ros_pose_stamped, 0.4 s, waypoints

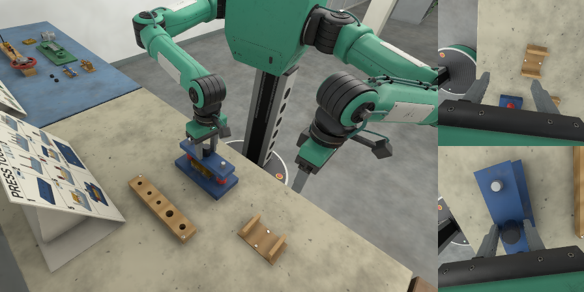R 600 132 110, 0 1 -100, 98 -20 0, 43. L 591 420 212, 0 0 -100, 100 -10 0, 72. Camera 997 453 631, -59 -41 -70, -61 79 6
right_pose: {position: {x: 0.5995, y: 0.1319, z: 0.1097}, orientation: {x: -0.776, y: -0.631, z: -0.004, w: 0.002}}
right_gripper: {position: 0.0426}
left_pose: {position: {x: 0.5905, y: 0.4197, z: 0.2122}, orientation: {x: 0.741, y: 0.671, z: 0.001, w: 0.001}}
left_gripper: {position: 0.0719}

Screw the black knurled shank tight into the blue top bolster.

right_pose: {position: {x: 0.5996, y: 0.1316, z: 0.1106}, orientation: {x: -0.623, y: -0.782, z: -0.006, w: 0.003}}
left_pose: {position: {x: 0.5904, y: 0.4199, z: 0.2122}, orientation: {x: 0.742, y: 0.671, z: 0.002, w: 0.001}}
